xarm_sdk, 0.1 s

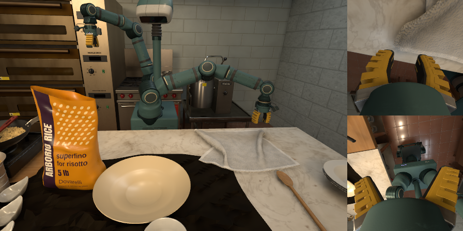R 390 48 448, 0 0 -100, 0 -100 0, 87. L -583 322 67, 0 0 -100, 100 9 0, 41. Camera 5 1302 490, -8 -93 -36, -100 8 2
right.set_servo_cartesian([389.7, 48.3, 448.4, 180.0, 0.0, 0.0])
right.set_gripper_position(848)
left.set_servo_cartesian([-582.8, 322.4, 66.6, 179.8, -0.1, 95.0])
left.set_gripper_position(404)

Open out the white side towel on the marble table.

right.set_servo_cartesian([390.2, 48.1, 448.3, 180.0, 0.0, 0.0])
left.set_servo_cartesian([-554.2, 324.6, 90.6, 179.8, 0.0, 95.0])
left.set_gripper_position(390)
